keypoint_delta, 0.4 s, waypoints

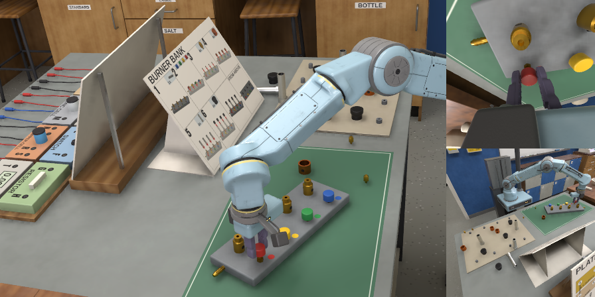R -29 802 926, 0 100 0, 68 0 73, 24. Base. Camera 860, -6 52 85, 99 11 0

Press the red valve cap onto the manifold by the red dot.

R501506500506501507494501493 B500500500
